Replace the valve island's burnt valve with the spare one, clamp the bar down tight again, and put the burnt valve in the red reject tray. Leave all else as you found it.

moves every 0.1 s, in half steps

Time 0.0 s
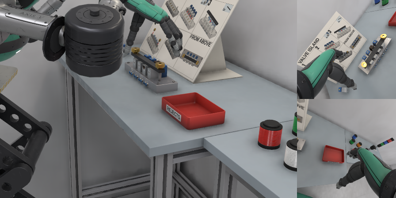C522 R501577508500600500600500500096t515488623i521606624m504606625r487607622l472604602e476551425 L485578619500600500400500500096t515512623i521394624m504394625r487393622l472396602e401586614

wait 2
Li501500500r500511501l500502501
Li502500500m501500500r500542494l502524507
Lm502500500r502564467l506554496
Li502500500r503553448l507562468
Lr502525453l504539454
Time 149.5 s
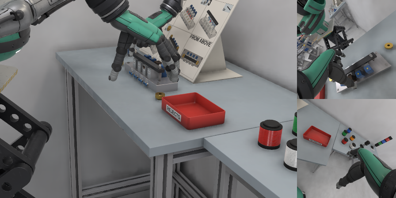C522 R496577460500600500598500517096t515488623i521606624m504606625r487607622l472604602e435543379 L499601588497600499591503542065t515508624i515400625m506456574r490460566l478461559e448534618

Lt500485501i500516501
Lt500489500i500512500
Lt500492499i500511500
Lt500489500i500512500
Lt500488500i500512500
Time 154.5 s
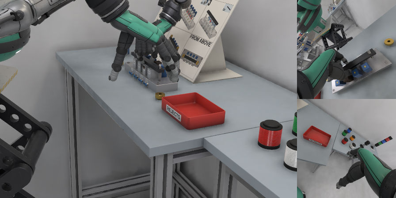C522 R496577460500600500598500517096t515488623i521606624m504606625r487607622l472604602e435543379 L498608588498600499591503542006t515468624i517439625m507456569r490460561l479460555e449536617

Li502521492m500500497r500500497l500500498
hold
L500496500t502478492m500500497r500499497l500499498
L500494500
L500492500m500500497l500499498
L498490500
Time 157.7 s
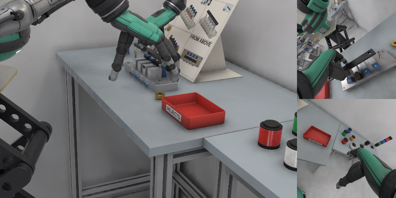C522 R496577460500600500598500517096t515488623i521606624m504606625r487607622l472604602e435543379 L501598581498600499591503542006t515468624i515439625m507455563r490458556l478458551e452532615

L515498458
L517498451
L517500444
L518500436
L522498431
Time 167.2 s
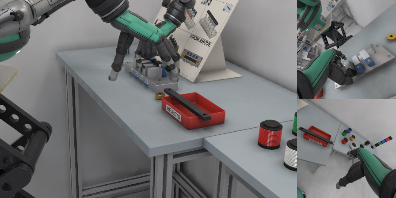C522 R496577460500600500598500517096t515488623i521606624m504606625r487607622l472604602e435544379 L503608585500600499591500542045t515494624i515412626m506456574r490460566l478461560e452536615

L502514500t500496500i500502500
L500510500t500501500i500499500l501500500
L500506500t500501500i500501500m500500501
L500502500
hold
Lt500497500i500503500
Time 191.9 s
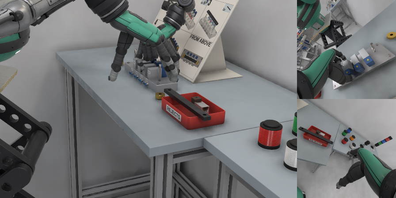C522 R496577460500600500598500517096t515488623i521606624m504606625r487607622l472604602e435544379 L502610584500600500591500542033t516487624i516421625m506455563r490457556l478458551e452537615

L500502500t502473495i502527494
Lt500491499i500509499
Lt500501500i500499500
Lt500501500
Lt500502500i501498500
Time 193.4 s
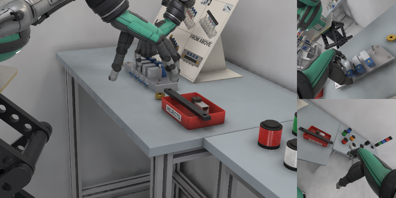C522 R496577460500600500598500517096t515488623i521606624m504606625r487607622l472604602e435543379 L502606585500600500591500542047t515495625i515411625m506456574r490460565l479461559e452536615

L500474500r500500502e500488500
L500486500r500499501e498488500
L500494500r500499501
hold
hold
hold
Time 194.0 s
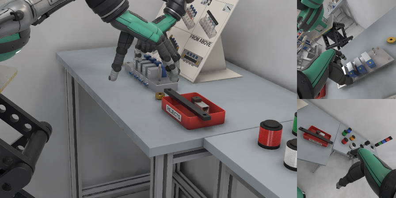C522 R496577460500600500598500517096t515488623i521606624m504606625r487607622l472604602e435543379 L502603585500600500591500542047t515495625i515411625m506456574r490460566l479461560e451534615

L502490492t500495500i500505500
L505482487t500490500i500511500
L508476481t500489500i500512500
L509476479t500490500i500512500
L510478474500500502500t500491500i500512500
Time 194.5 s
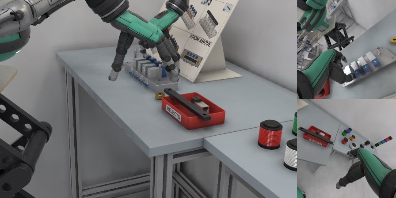C522 R496577460500600500598500517096t515488623i521606624m504606625r487607622l472604602e435543379 L504598580500600500591500542028t515483625i515425626m506456574r490460566l479461560e453533614

L511486468t500491500i500506500
L513494458t500492500i500505500
L516498448t500494499i501510498m500500499r500500499l500500499
L518498438t500499500i500502500m500501500r500500501l501500500e532492466
L520498429t500495499i500505499m500501500r500500499
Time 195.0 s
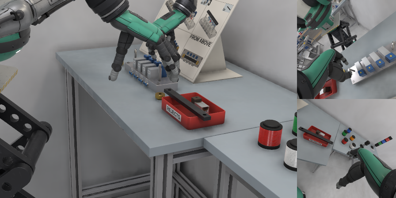C522 R496577460500600500598500517096t515488623i521606624m504606625r487607622l472604602e435543379 L508597567499600500591501542014t515474624i515435625m506457574r490460566l479461559e459532608

L522498419498500500500t500500501i500496501m500500501r500500501l500500501
L523500415t499500500i500498500
L524498411t500502500e541502444
L524500411e541498437
L524502411500500500500
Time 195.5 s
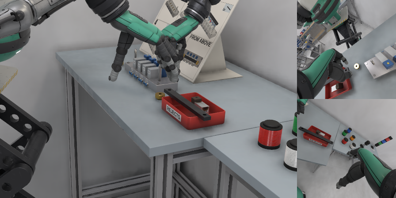C522 R496577460500600500598500517096t515488623i521606624m504606625r487607622l472604602e435544379 L515597545498600500591502542015t515474624i516433625m506457575r490460567l478461560e470532594

L524504413
L521510417
L519514422498500500500e523510433
L517516432
L515514442
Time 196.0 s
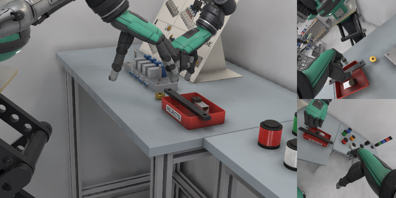C522 R496577460500600500598500517096t515488623i521606624m504606625r487607622l472604602e435543379 L520600525498600499591502542015t515474624i516433625m506457575r490460567l478461560e477536576

L511516451
L511516459
L509518469
L507518477500500500500
L504520480
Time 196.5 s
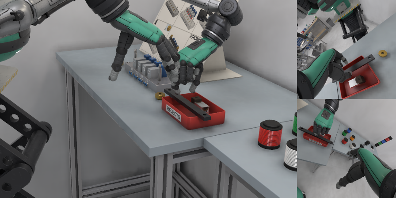C522 R496577460500600500598500517096t515488623i521606624m504606625r487607622l472604602e435543379 L523605516497600499591503542015t515474624i516433625m506457575r490460567l478461560e480540565

L503520484
L502518490
L501516496
L500510500
L500506502
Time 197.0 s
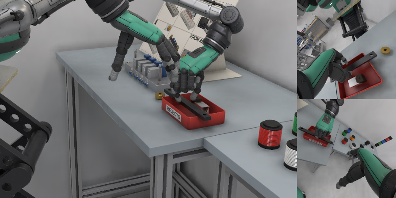C522 R496577460500600500598500517096t515488623i521606624m504606625r487607622l472604602e435543379 L523609514498600499591503542015t515474624i516433625m506457575r490460567l478461560e480544561

L500504502
hold
hold
hold
L500506500
L500512502500502500500
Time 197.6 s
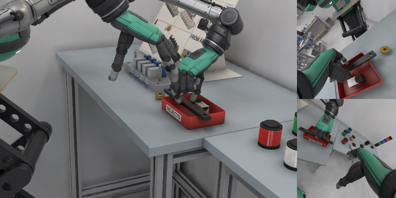C522 R496577460500600500598500517096t515488623i521606624m504606625r487607622l472604602e435543379 L523610514498600499591503542015t515474624i516433625m506457575r490460567l478461560e480544561

L500516502
L500514500
L500510500
L500504500
L500502500
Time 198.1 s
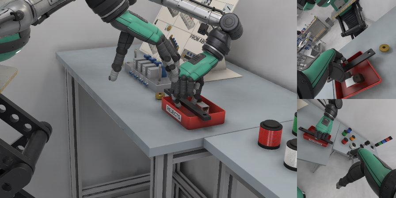C522 R496577460500600500598500517096t515488623i521606624m504606625r487607622l472604602e435543379 L524613514498600499591503541015t515474624i516433625m506457575r490460567l478461560e480546560

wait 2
Lt500497500i499501500
Lt500495500i500504500
hold
Lt500496500i500504500
Lt500496500i500504500
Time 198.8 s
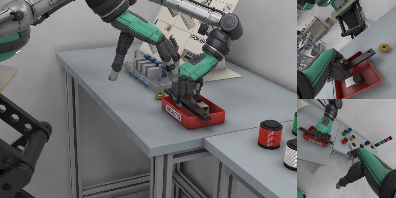C522 R496577460500600500598500517096t515488623i521606624m504606625r487607622l472604602e435543379 L524613514498600499591503541009t515470624i515437625m506457575r490460567l478461560e480546560

Lt500501500i500504500
Lt500497499i500503499r500500499
Lt501488496i502511496m500500497r500500497l501500498
Lt502479493i503518493l501500497
Lt502477492i503520492m500500497r500500497
Lm500500497r500500497l501500497
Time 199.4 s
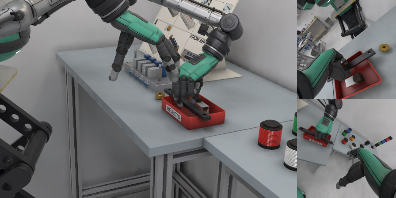C522 R496577460500600500598500517096t515488623i521606624m504606625r487607622l472604602e435543379 L524613514498600499591503541006t515468624i515439625m506456572r490460563l479461557e480546560

Lm500500497r500500497
Lm500500497r500500497l501500498
Lm500500497r500500497l500500498
hold
Lm500500497r500499497l500500498
L500496500
L500492500m500500497l500499498
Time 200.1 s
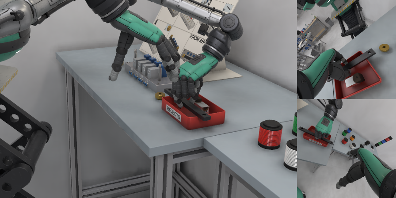C522 R496577460500600500598500517096t515488623i521606624m504606625r487607622l472604602e435543379 L524613514498600499591503541006t515468624i515439625m507456566r490460558l479461553e480546560

L500484500
L498478502i504520492m500499498r499499499e501482506
L497476503e500480510
L496476507m500499498r500499499l500499499e501482515
L497476512
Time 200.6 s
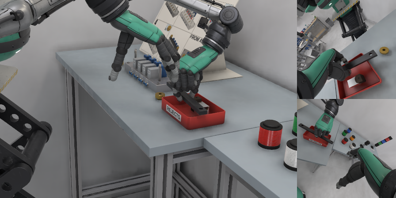C522 R496577460500600500598500517096t515488623i521606624m504606625r487607622l472604602e435543379 L523608515498600499591502541006t514468624i517439625m507455563r490459557l478459552e480543562

L497474516
L494474519t504479493r499498499
L493476523
L491478531
L487482538
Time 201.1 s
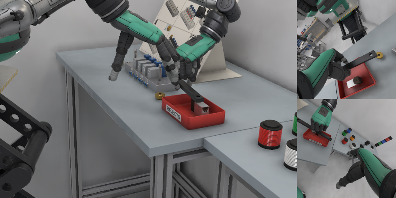C522 R496577460500600500598500517096t515488623i521606624m504606625r487607622l472604602e435543379 L522602520498600499591502541006t515468624i518439625m507455562r490457556l478459551e479539570

L485482548500498502500e489482551
L483482558e485480556
L481484565e481480559
L478488571
L477492575t505479492
